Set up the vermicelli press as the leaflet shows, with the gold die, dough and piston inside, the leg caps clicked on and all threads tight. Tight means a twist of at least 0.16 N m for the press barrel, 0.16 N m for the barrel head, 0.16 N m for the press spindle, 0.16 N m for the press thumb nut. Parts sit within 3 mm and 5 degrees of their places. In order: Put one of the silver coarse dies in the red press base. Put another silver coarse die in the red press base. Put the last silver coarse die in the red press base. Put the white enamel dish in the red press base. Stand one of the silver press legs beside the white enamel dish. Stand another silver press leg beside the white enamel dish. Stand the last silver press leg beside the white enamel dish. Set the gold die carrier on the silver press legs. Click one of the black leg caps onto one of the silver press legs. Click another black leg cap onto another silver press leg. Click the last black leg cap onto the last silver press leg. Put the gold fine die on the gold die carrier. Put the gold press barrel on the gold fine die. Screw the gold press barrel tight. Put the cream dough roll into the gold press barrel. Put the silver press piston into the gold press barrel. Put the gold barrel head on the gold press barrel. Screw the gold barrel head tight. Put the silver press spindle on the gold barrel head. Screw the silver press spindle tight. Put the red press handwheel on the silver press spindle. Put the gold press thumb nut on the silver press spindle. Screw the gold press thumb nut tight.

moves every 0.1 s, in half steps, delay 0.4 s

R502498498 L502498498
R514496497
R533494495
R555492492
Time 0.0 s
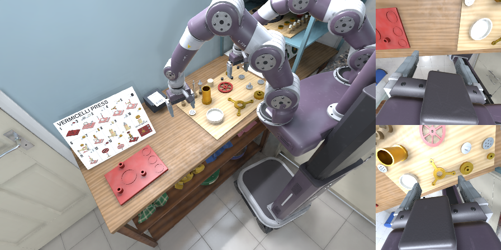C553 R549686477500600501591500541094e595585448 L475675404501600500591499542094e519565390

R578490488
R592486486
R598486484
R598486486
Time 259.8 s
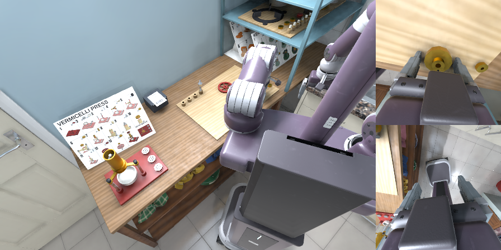C553 R621676408500600500591500458094e619560370 L587737477500600500571500570082e565632431

hold
hold
hold
hold
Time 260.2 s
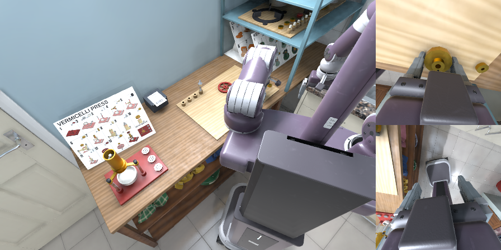C553 R621676408500600500591500458094e619560370 L587737477500600500571500570066e565632431

L494482495500498500500
L487464491500494500500
L468452477500482500500
L446450462500470500500
L431454453500466500500
L425464448498464502500
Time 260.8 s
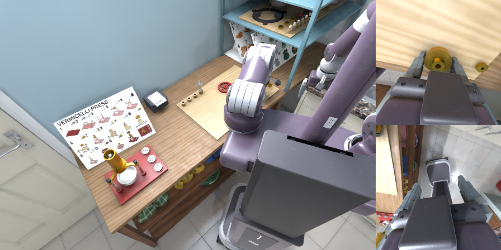C553 R621676408500600500591500458094e619560370 L585734477500600501570500572066e565627431

L423470448498464502500
L423472448498464502500
L425474448498464502500
L423474448500464500500
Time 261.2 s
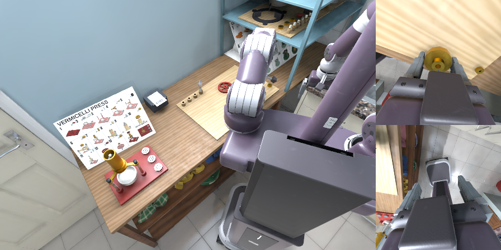C553 R621676408500600500591500458094e619560370 L570725466500600501547499588066e558610430

L423472448500464500500
L423472448498464502500
L423472448498464502500e450468479
L423472448498464502500e447468472
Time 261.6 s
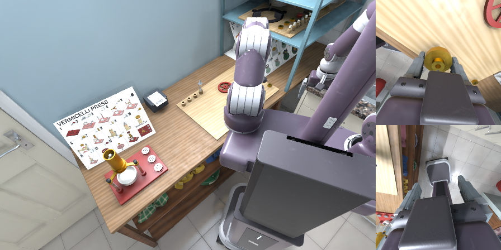C553 R621676408500600500591500458094e619561370 L555720457500600501525499597066e548599427

L423472448500464502500
L423474448500464502500
L423474448498464500500
L423472448498464500500
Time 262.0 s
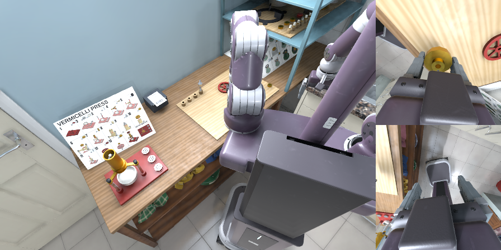C553 R621676408500600500591500458094e619561370 L538714446500600500498500600066e537591422

L423472446500464502500
L423474448500464502500
L425474448498464502500
L429474450498466502500
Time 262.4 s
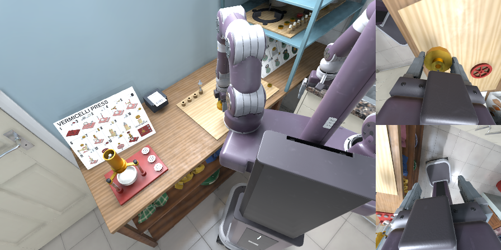C553 R620676408500600500591500458094e619561371 L519708434501600500468500595066e524584416

L444478462500474502500
L461484474500482502500
L480490484
hold
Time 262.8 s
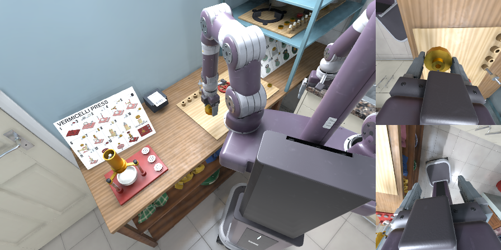C553 R620676408500600500591500458094e619561371 L505704424500600500447500585066e512579408

hold
hold
hold
B499500500
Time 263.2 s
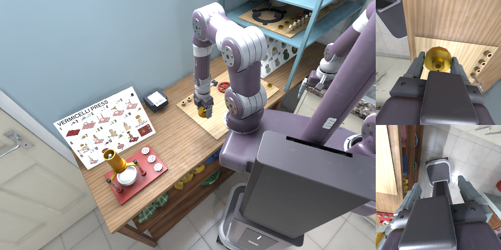C553 R621676408500600500591500458094e619561371 L500702421499600500441500581066e509577405

B491504499
B478511499
B467517498
L491498491 B463518498
B468515498
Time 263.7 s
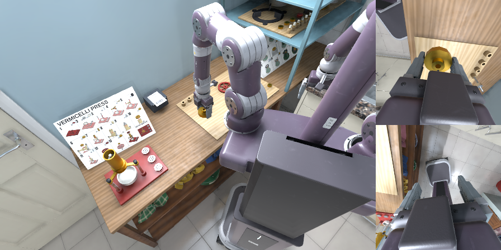C553 R620677407500600500591500458094e618561369 L499702421499600500441500581066e508577404

B482509499
hold
hold
hold
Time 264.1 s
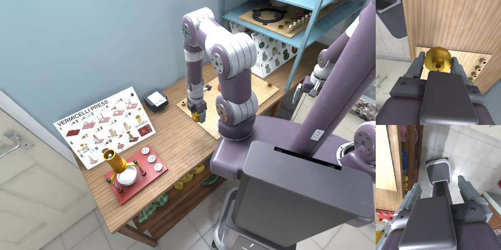C553 R608676396501600501590500457094e606560359 L487702411500600500441500581066e496577394

hold
hold
hold
hold
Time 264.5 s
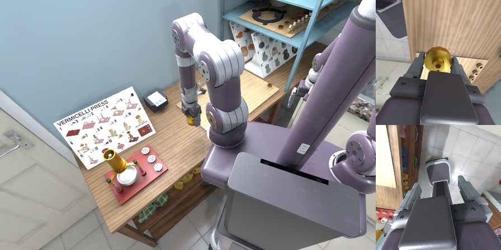C553 R608677397500600500590500457094e605561359 L487702411499600500441500581066e495577394

hold
hold
L500496496
L485490486500492500500
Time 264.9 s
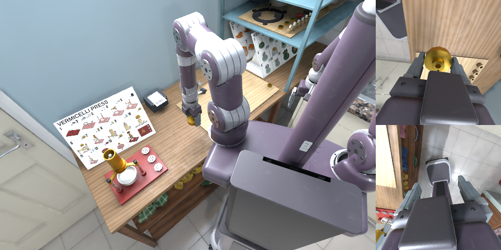C553 R606676395501600501590500457094e605561358 L485702409500600500441500581066e495577394

L468484477500484500500
L449476465500476500500
L437468453500470500500
L429464448500466500500
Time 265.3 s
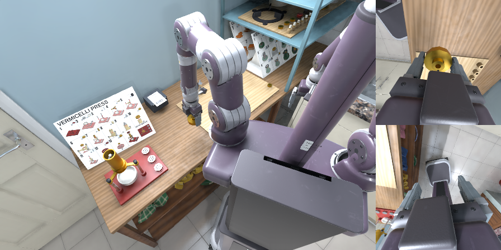C553 R606676396500600500590500457094e605561358 L485702409499600500439500580066e494577393

L427464448498464502500
L427466446498464502500
L427464446498464502500
L427464448498464502500
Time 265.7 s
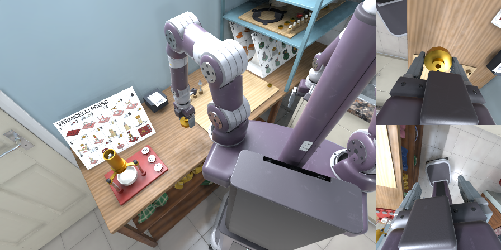C553 R606676396500600500590500457094e605561358 L471696401500600501424500565066e487572384

L427464448498464502500
L425464448498464502500
L427466448498462500500
L427466448498464500500
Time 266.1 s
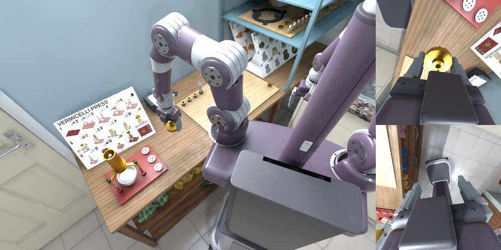C553 R606676396500600500590500457094e605561359 L455689390500600500409500542066e481568374

L427464448500464502500
L427464448500464502500
L427464448498464502500
L427466448498464502500
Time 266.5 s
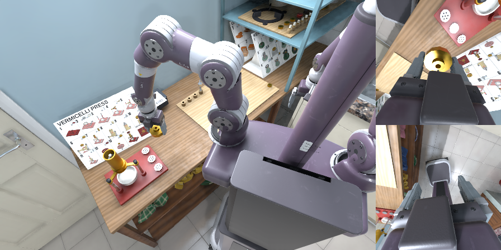C553 R606676396500600500590500457094e605561358 L439682380501600500401501515066e476567366

L427470448500464502500
L425472448500464500500
L425474448498462500500
L425482450498464502500
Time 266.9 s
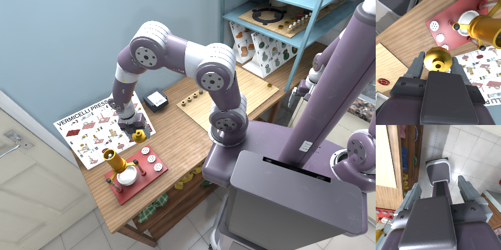C553 R606676395500600500590500457094e605561358 L423675369500600500401500488066e470567360

L431490453500468502500
L451502465500478502500
L472510479500488502500
L489508491
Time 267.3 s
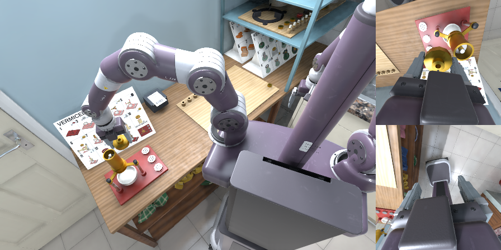C553 R606676395500600500590500457094e605561358 L408670359501600500406501465066e462572355

hold
hold
hold
hold
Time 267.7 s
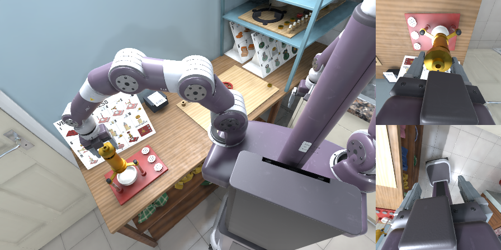C553 R606676395500600501590500457094e605561358 L398672353501600500412501452066e457577352

hold
L500500498
L500504498
L500506500
L500506500
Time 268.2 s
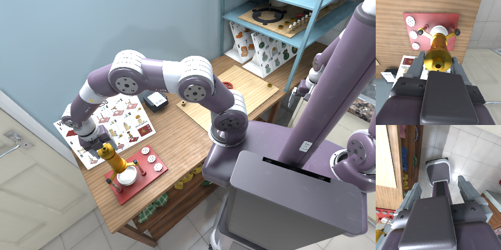C553 R606676395500600501590500457094e605561358 L398672353500600500412500452066e457577352

L502508498
L502508498
L502508500
L502506500
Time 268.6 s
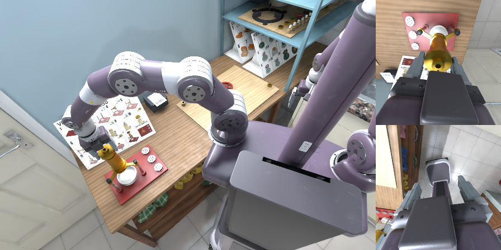C553 R606676395500600501590500457094e605561358 L398674353500600500412500452066e456578352

L502508500
L502508498
L502496498
hold
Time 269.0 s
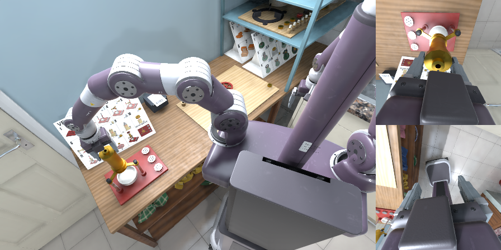C553 R606676395500600501590500457094e605561358 L398676353500600500412500452066e455580352

hold
hold
hold
hold
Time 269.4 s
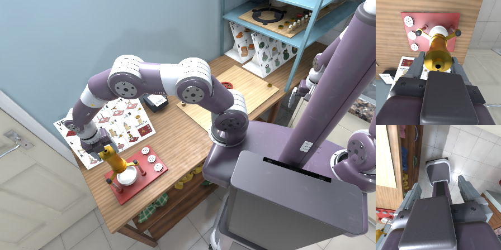C553 R606676395500600500590500457094e605561358 L398676353500600500412500452066e455580352

L502498500
L502502500
L502504500
L504508498
L502512500
L500498500
L502496500
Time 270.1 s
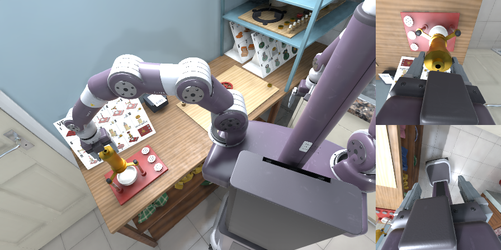C553 R606676395500600501590500457094e605561358 L398676353500600500412500452066e455580352

hold
hold
hold
hold
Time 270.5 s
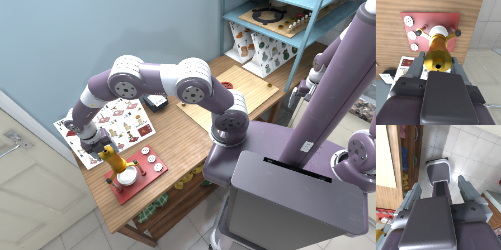C553 R606676395500600500590500457094e605561359 L397676353500600500412500452066e455580352

L502488498
L502480498
hold
L504492500
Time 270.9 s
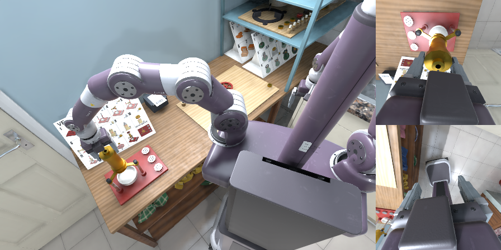C553 R606676395500600501590500457094e605561358 L398676353500600500412500452066e455580352

hold
hold
hold
hold
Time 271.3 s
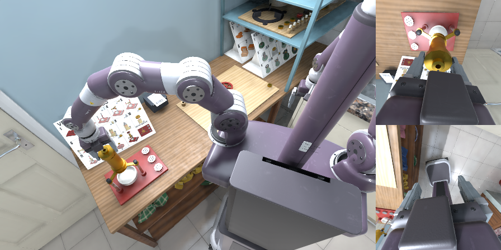C553 R606676395500600501590500457094e605561358 L398674353500600500412500452066e456579352

hold
hold
L504496500
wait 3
L502500498
L502504498500500502500
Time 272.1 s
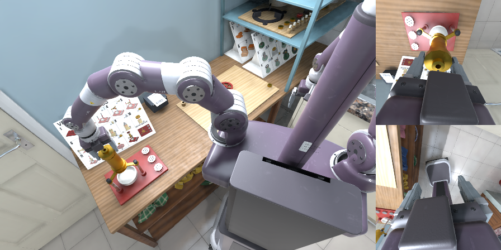C553 R606676395500600501590500457094e605561358 L398674353500600500412500452066e456578352

L502506498
L502504500502500502500
L502504500
L502506498
L502506498
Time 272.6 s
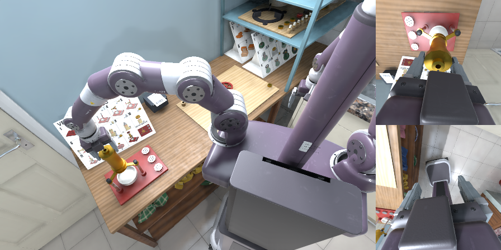C553 R606676395500600501590500457094e605561358 L398675353500600500412500452066e456579352

L502506500
L502506500
L504506500
L502496500
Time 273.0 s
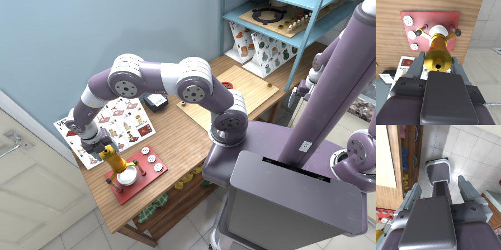C553 R606676395500600501590500457094e605561358 L398677353499600501412500452066e455580352

L502496500500500500500
hold
hold
hold
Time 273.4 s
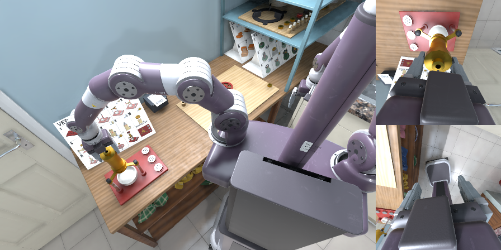C553 R606676395500600501590500457094e605561358 L398678353499600501412499452066e455580352

hold
hold
L502498498500542500500
L502500498498586500500
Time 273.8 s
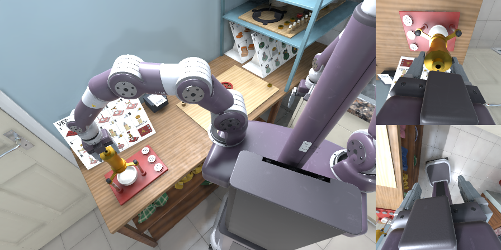C553 R606676395500600501590500457094e605561358 L398678353499600501412499452066e455580352

L502500498498600502500
L502500500498600502500
L500500500498600502500
L500500500498600502500
